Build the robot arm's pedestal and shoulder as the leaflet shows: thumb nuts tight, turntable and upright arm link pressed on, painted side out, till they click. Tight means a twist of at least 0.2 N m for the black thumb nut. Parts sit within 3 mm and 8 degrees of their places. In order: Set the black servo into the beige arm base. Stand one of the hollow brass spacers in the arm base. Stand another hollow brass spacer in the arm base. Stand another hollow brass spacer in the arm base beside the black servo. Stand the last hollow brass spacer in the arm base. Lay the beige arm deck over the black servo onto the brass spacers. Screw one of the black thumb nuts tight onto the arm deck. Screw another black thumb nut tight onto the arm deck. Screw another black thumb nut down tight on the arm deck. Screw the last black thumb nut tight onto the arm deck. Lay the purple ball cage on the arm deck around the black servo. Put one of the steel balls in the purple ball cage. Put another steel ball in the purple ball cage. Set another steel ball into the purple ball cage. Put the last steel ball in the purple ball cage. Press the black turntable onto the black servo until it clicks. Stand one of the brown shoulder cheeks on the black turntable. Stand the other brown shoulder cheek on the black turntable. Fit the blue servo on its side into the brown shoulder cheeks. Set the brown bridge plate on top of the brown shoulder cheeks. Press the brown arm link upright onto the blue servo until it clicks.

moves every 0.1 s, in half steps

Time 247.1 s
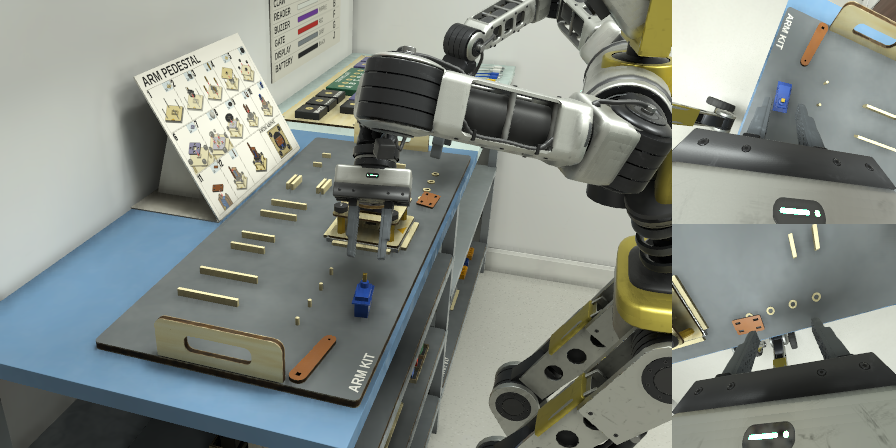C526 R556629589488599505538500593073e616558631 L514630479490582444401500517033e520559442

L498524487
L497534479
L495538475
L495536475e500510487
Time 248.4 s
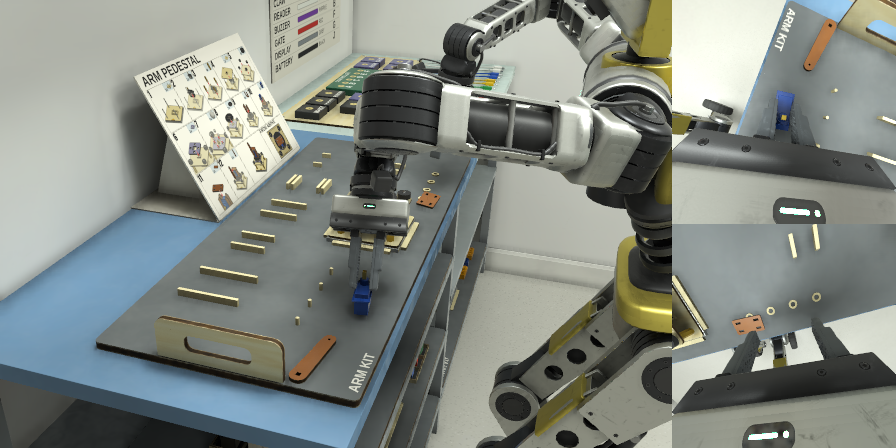C526 R556629589488599505538500593073e616558631 L513639472490582443401500517019e520563438

L504454517508494512500
L506442529513488525500
L506440542521480537500
L507446551529474546500
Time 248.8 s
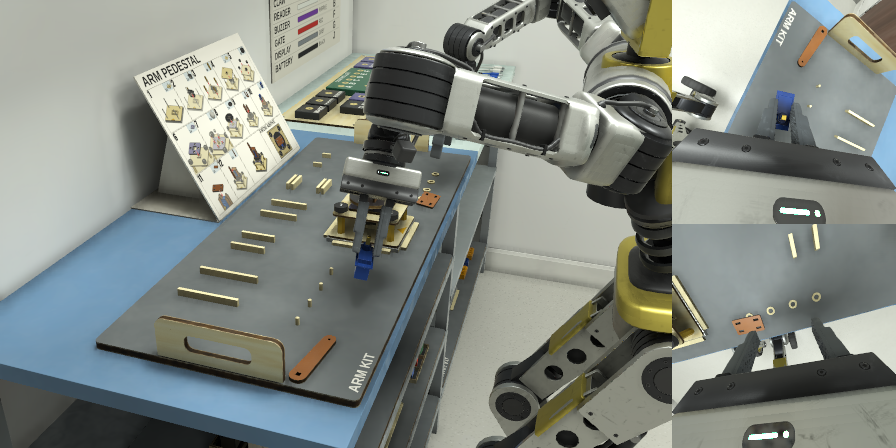C526 R556629589488599505538500593073e616558631 L514627479478585452403478504019e522557438

L507452556535470549500
L509456560539470547500
L510458564543470542500e509468521
L511460567544470541500
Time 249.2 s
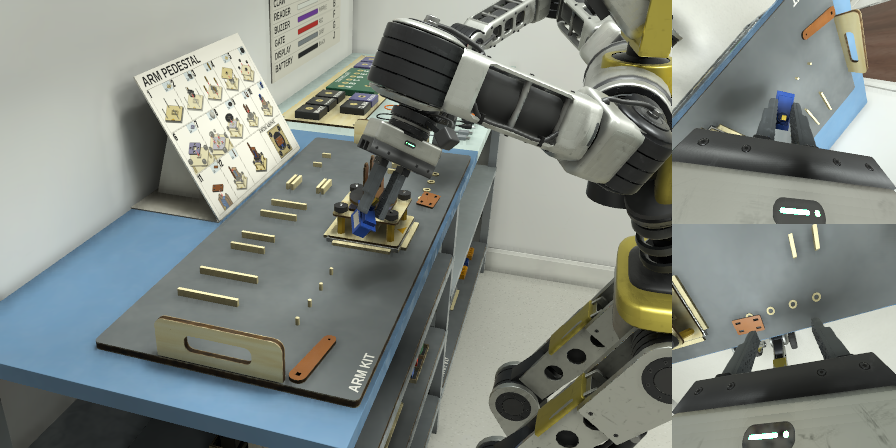C526 R556629589488599505538500593073e616558631 L516617492458586471418450473019e523550441

L512464569547470538500
L512468569549472535500
L512470571553472533500
L514472573556474530500
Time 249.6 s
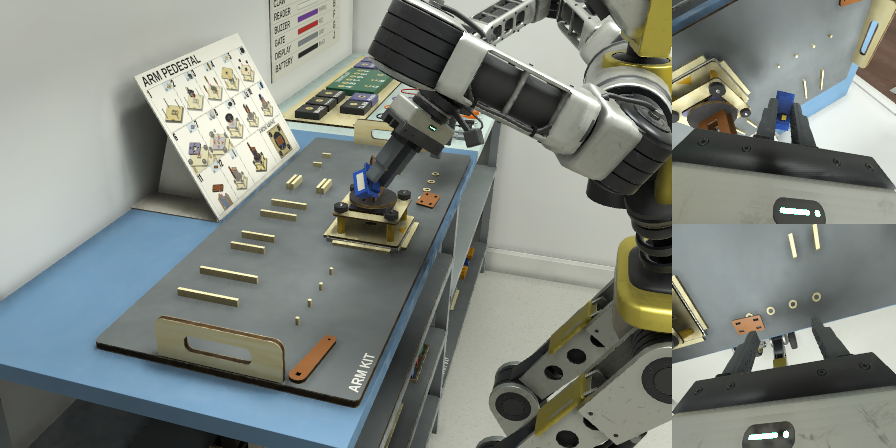C526 R556629589488599505538500593073e616558631 L518610508440580491440449438019e524546448

L514474573557476526500
L514478573560476523500
L515482574562478520500
L515488574562480517500e498504554
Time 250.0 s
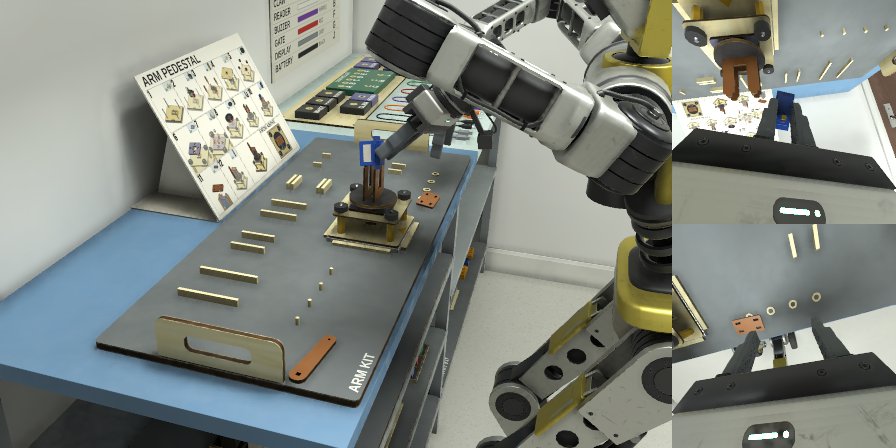C526 R556629589488599505538500593073e616558631 L522606523428568513460474412019e523546458

L515496571556484514500
L516504564547488509500
L512514545530492505500
L506518526514496502500
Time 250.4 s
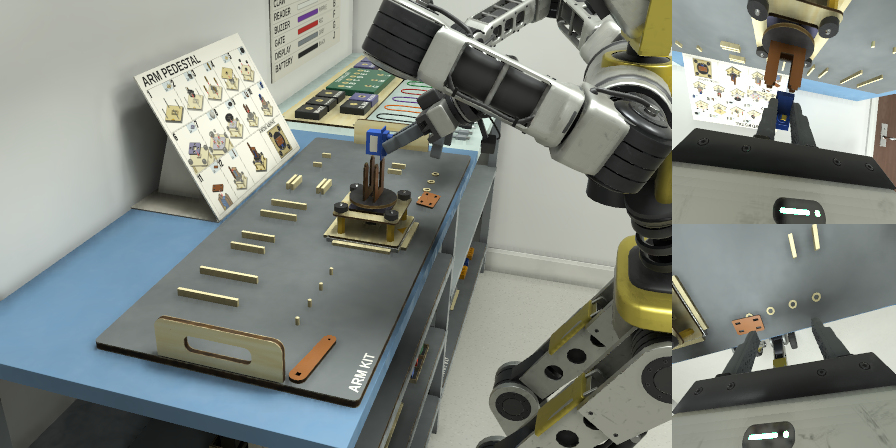C526 R556629589488599505538500593073e616558631 L524607535423558525468499405019e523549469

L502512513
hold
hold
hold
L500500500502500501500
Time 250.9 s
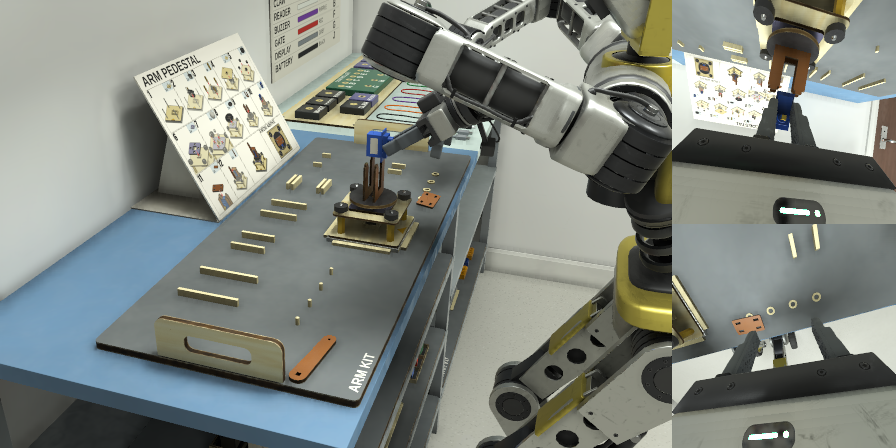C526 R556629589488599505538500593073e616558631 L524608536422558526468500405019e523550471

hold
hold
hold
L500508500500500497500
L499518502498498496500
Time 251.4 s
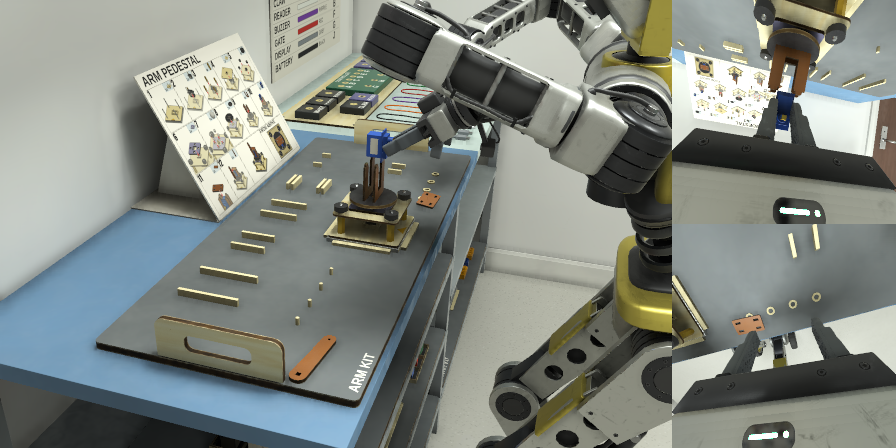C526 R556629589488599505538500593073e616558631 L525609536423558526468500405019e523551471

L497518500498498496500
L500514500
L500512500
L500510500
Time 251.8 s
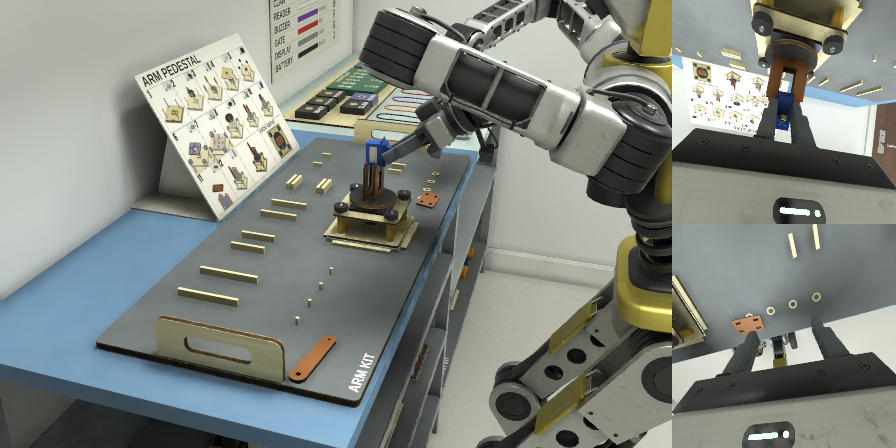C526 R556629589488599505538500593073e616558631 L524613536424559525469500405019e522553472

L500506500
hold
hold
hold
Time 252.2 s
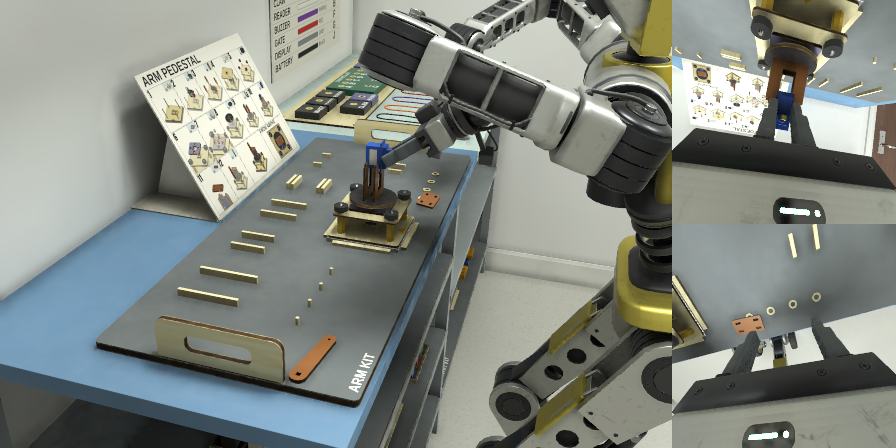C526 R556629589488599505538500593073e616558631 L524613536423559525469500405019e522553473

L500514500
L500532500
L500544500e497522516
L500546500e497522516
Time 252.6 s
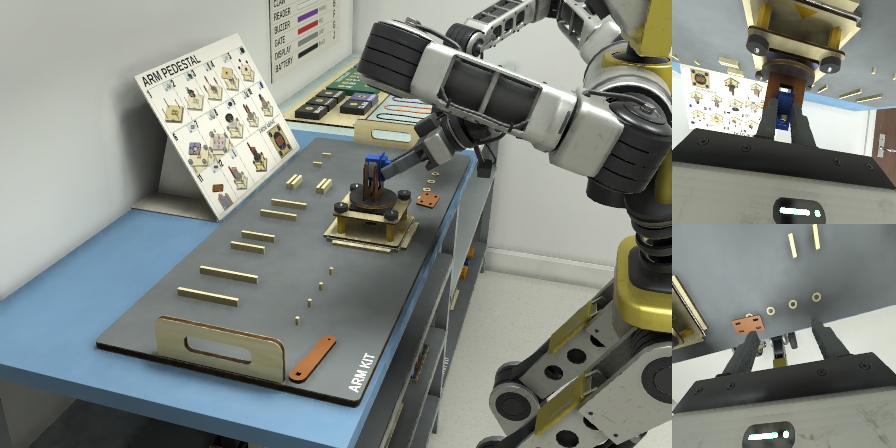C526 R556629589488599505538500593073e616558631 L524620536423559525469500405019e521557475

L499534502e498518511
L497518500e499510504
hold
L500502500500500500515
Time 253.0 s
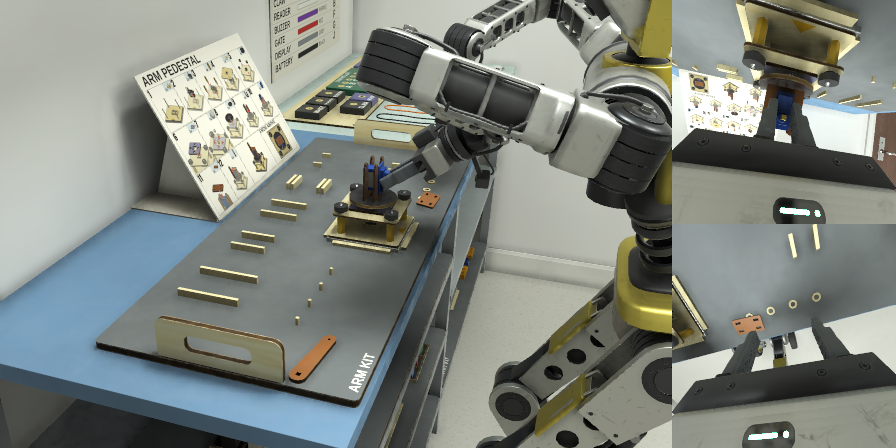C526 R556629589488599505538500593073e616558631 L524624536423559525469500405019e521559476

L500500500
hold
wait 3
R500500497 L501498498
R496502489 L511492496
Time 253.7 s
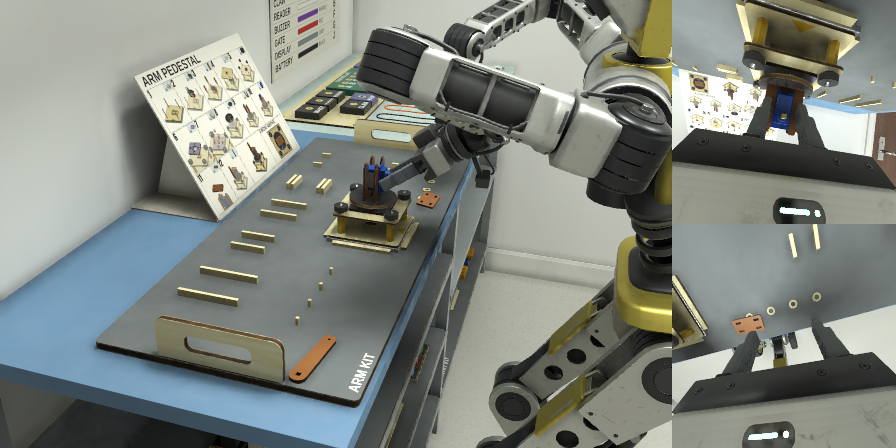C526 R555629588488599505538500593073e616558631 L524624536423559525469500405034e521559476

R493506475 L522482493
R487518454 L533474489
R481530436 L534472485e512468510
R478542431 L518480470501494496500e512458495
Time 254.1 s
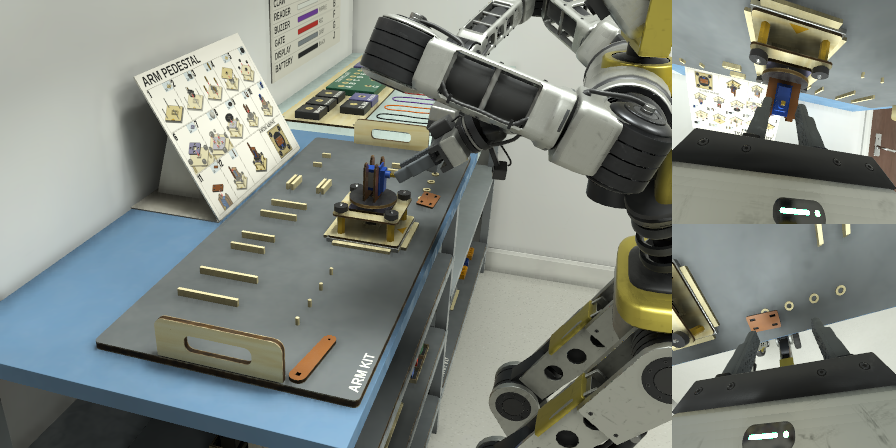C526 R552633578489599505538500593073e606557628 L531618533424559525469500405034e523556478

R480548438 L497490455502486491500e502472470
R486542459 L480502438503470484500e489496448
R491530479 L475508428506454478504
R495514493 L473510421505444476500
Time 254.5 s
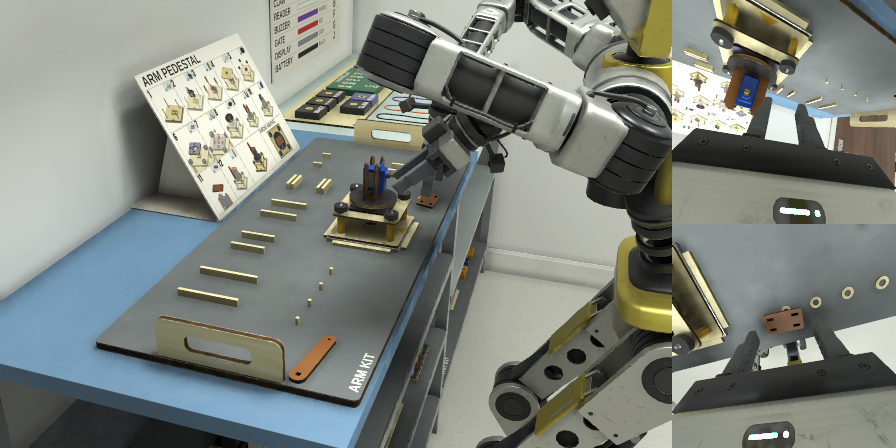C526 R550641570489599505538500593073e593558623 L527619520428568508495506400038e521553468

R498504499 L473514418504440477500e487514439
L471516417503438481497e497492445
L471516417502436483500e502490449
L471514417500436487500e502498449
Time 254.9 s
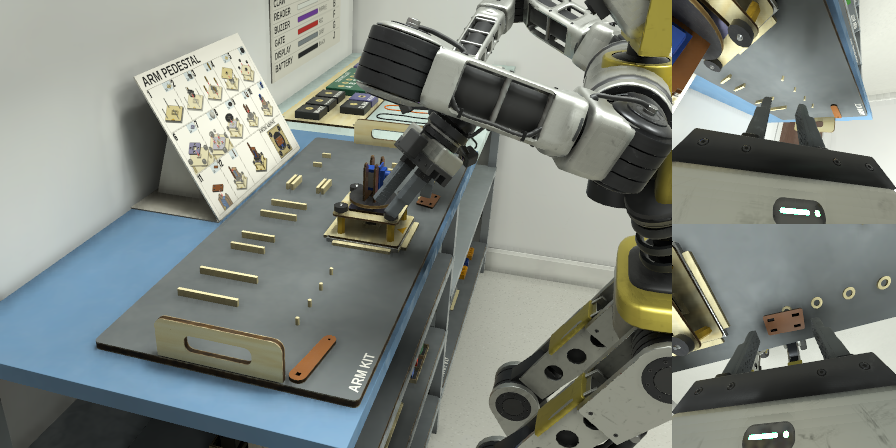C526 R549641570488599505538500593073e593559623 L521622502441578479541506409035e520554456

L473516415498436490500e505492454
L471514417495436493500e507494461
L471514420494436498500
L471516417492440501505
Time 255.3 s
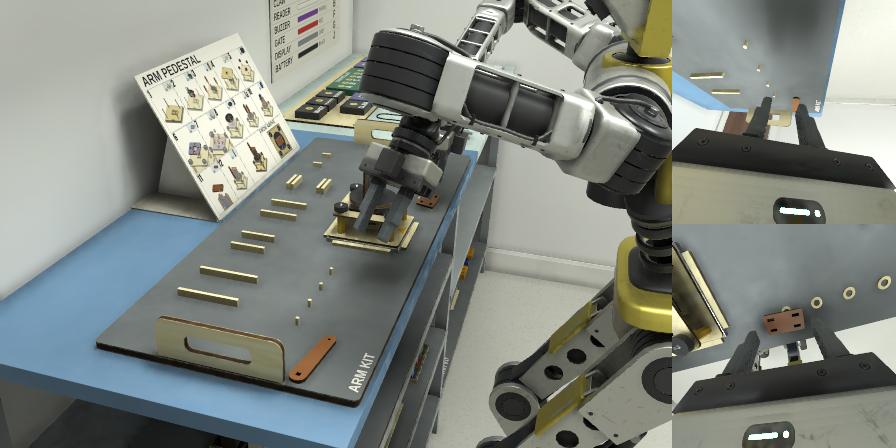C526 R549642570488599505538500593073e593559623 L514625484461579453578502437035e521554446

L468520412490448502500
L457524400493468502500
L447530390497486500497e524518405
L443534385e535518398
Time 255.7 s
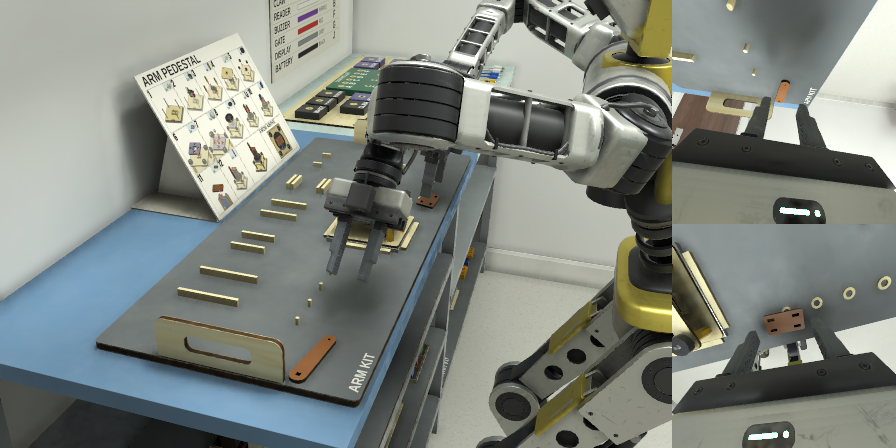C526 R549641570488599505538500593073e593559623 L505631462472577443589500455037e523558431

L444538388e540528402
L447542399e539548412
L455542411e539558425
L467532437e530546447
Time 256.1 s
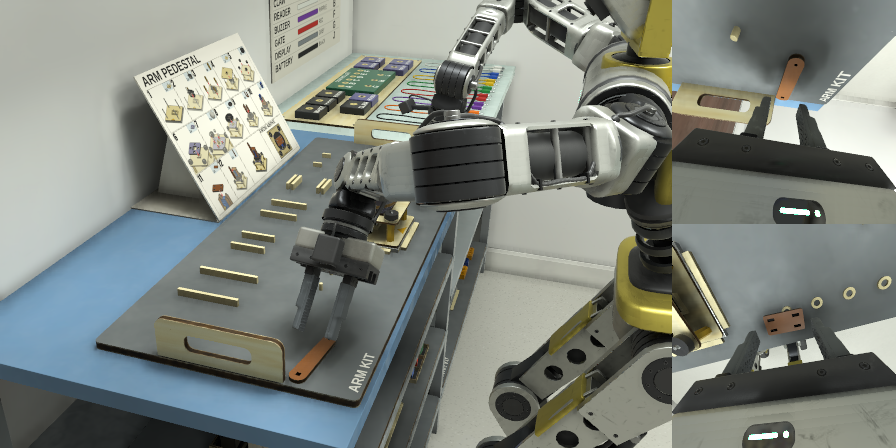C526 R549642570488599505538500593073e593559623 L496639443472577443590499455037e532567412

L479522463e519530469
L489510485
hold
L499500502
hold
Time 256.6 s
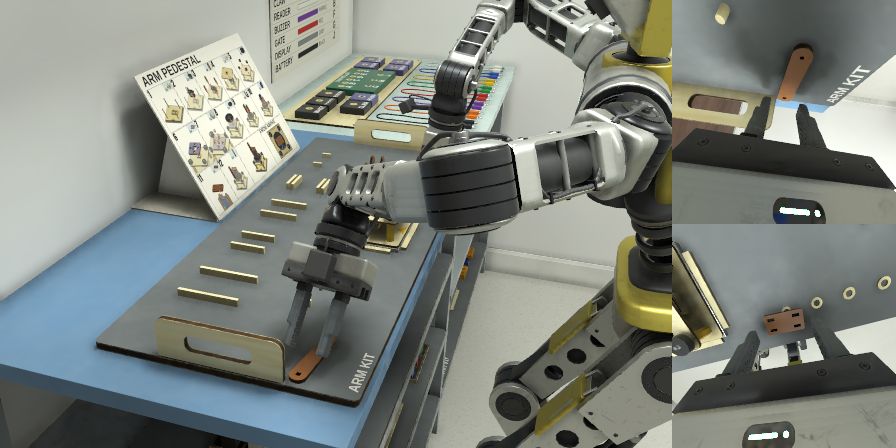C526 R549642570488599505538500593073e593559623 L493642438471577443589500455037e534571408

hold
hold
R499514502
R496526502
R496532502 L500500500
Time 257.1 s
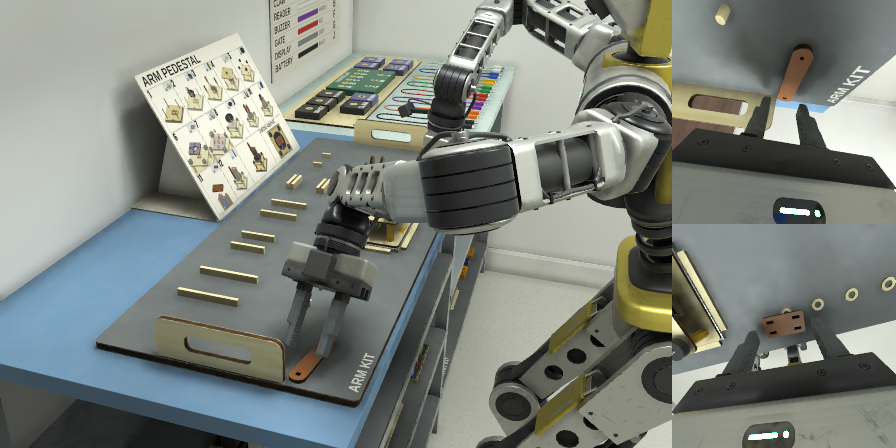C526 R549643570488599505538500593073e592560622 L493642438471577443589500455037e534571408

R496528502
R499518502e494504498
R499506502500500500473
hold
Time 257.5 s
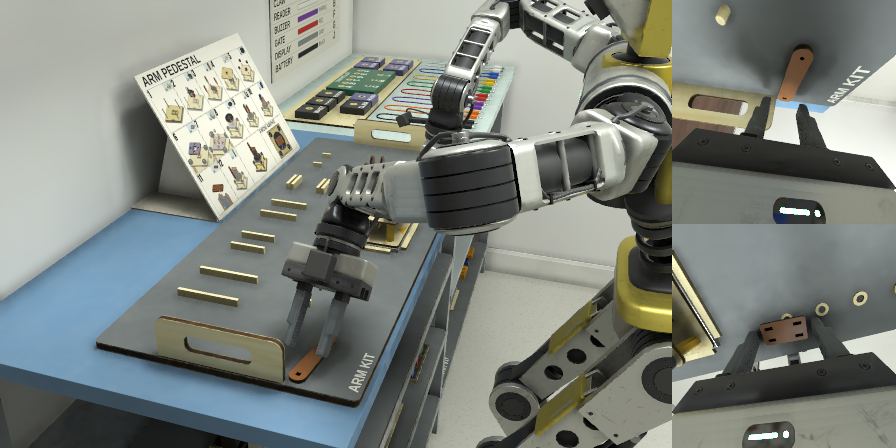C526 R549648571489599505538500592071e590562622 L493642438471577443589500455037e534572408

hold
hold
R500496500
R498486499
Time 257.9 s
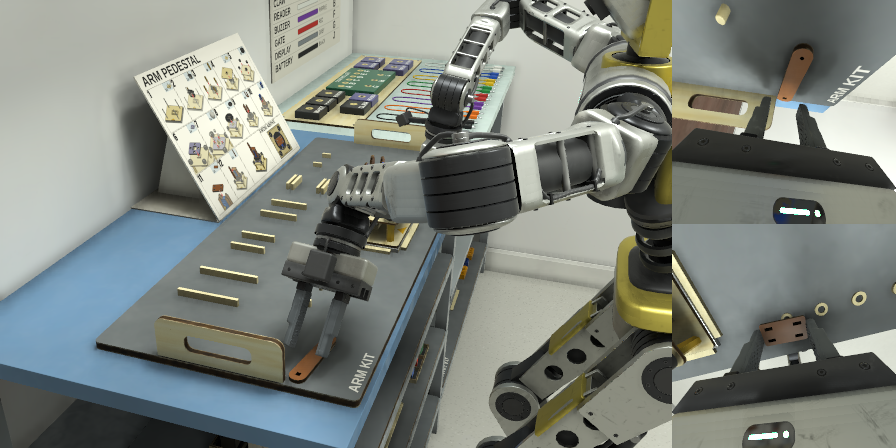C526 R549648571489599505538500592059e591561622 L493642438471577443589500455037e534571408

R497470497
R494442492498500499500
R486418483498500496500
R474402469500498494500
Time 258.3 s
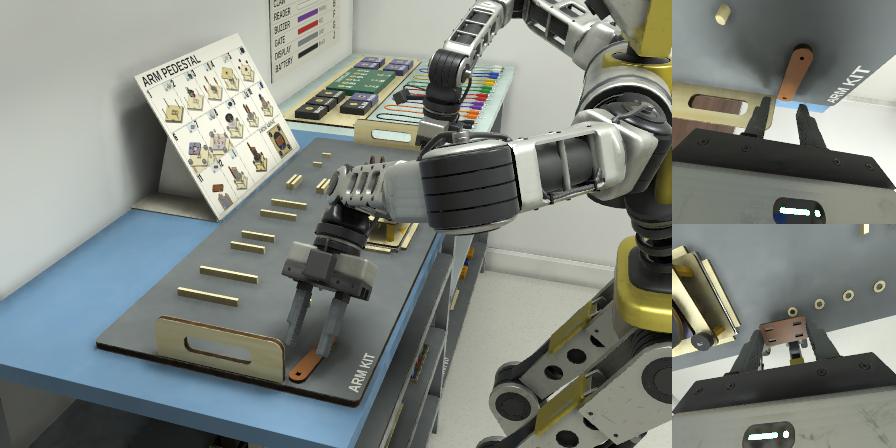C526 R546634568490599504538500593059e592556621 L493642438471577443589500455037e534571408

R461398456498496493500e476448461
R449404443497494492500
R441416433497494492500
R434432424498496493500
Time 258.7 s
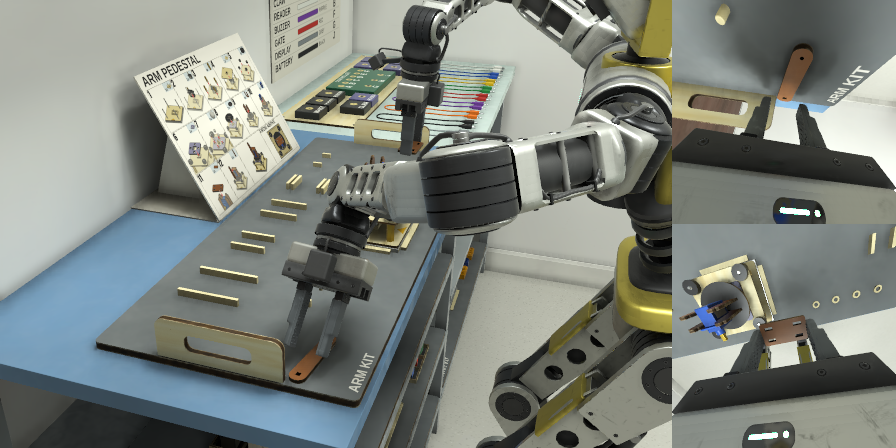C526 R535614555496600502534500594059e584547611 L493642438471577443589500455037e534572408

R427446419497496495500
R430472421497496495500
R438496431497496495500
R457514452
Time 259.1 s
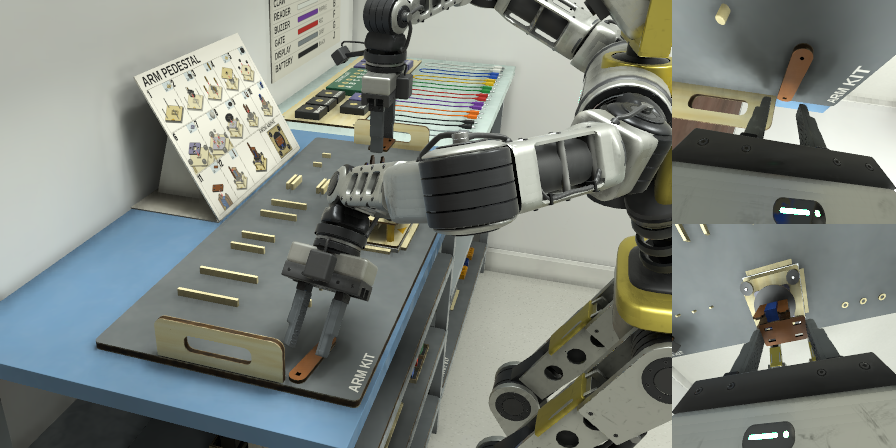C526 R521609540501600500531500595059e571547594 L493642438471577443589500455037e534572408

R476522476
R491518495
R497508500
hold
hold
